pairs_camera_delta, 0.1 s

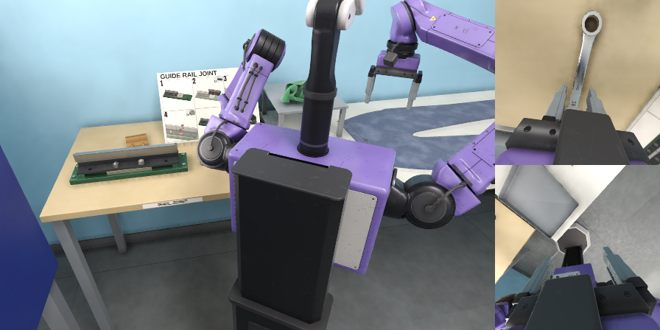R 376 -171 889, 1 83 56, 91 23 -35, 94. L -62 -53 1310, 1 83 56, -26 -54 80, 40. Base. Camera 1527, -1 -83 -56

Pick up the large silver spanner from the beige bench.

R: position x=+0 y=+0 z=+0 rotation rx=+0.0 ry=+0.0 rz=+0.0 | L: position x=+0 y=+17 z=+13 rotation rx=+0.0 ry=+0.0 rz=+0.0 | base forward=+0 left=+0 turn_left=+0.0
